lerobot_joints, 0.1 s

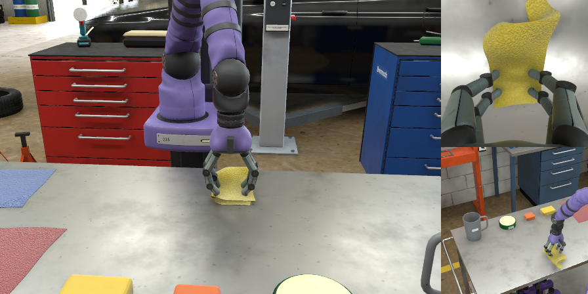R joints -25 32 -1 115 2 33 -70, 465 178 867, 1 1 -100, -4 100 1, 47, tips 18 -32 147, 18 31 146, -18 32 146, -18 -32 146. Torso joints 529. Camera 1342 229 1305, -93 -8 -36, -8 100 0
{"j1.pos": -24.6, "j2.pos": 31.9, "j3.pos": -1.3, "j4.pos": 114.7, "j5.pos": 1.6, "j6.pos": 33.0, "j7.pos": -70.2, "grip.pos": 37, "thumb_x.pos": 18.5, "thumb_y.pos": -31.8, "thumb_z.pos": 146.8, "index_x.pos": 18.4, "index_y.pos": 30.7, "index_z.pos": 146.4, "middle_x.pos": -18.4, "middle_y.pos": 32.1, "middle_z.pos": 146.2, "ring_x.pos": -18.4, "ring_y.pos": -31.6, "ring_z.pos": 146.3, "t1.pos": 528.8}

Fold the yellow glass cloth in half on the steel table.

{"j1.pos": -27.7, "j2.pos": 29.3, "j3.pos": -1.7, "j4.pos": 120.6, "j5.pos": 1.4, "j6.pos": 30.3, "j7.pos": -66.4, "grip.pos": 39, "thumb_x.pos": 18.4, "thumb_y.pos": -31.8, "thumb_z.pos": 147.1, "index_x.pos": 18.4, "index_y.pos": 32.8, "index_z.pos": 147.4, "middle_x.pos": -18.4, "middle_y.pos": 32.8, "middle_z.pos": 146.4, "ring_x.pos": -18.4, "ring_y.pos": -32.0, "ring_z.pos": 146.7, "t1.pos": 528.6}
